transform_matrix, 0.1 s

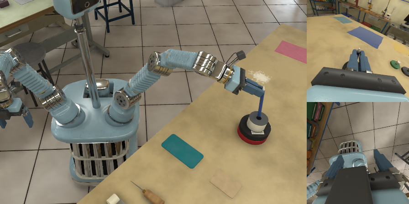R 424 -202 933, 0 0 -100, 0 -100 0, 94. L 429 706 1087, 28 89 -35, 96 -28 5, 10. Camera 1109 302 1782, -68 3 -74, 4 100 0
right matrix: 1.000 0.000 -0.002 0.424 0.000 -1.000 -0.001 -0.202 -0.002 0.001 -1.000 0.933; gripper: 0.094
left matrix: 0.049 0.959 0.280 0.429 0.348 -0.279 0.895 0.706 0.936 0.054 -0.348 1.087; gripper: 0.010

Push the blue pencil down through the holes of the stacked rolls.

right matrix: 1.000 0.000 -0.001 0.424 0.000 -1.000 0.000 -0.202 -0.001 0.000 -1.000 0.933
left matrix: 0.048 0.959 0.279 0.429 0.349 -0.278 0.895 0.707 0.936 0.055 -0.348 1.084; gripper: 0.000
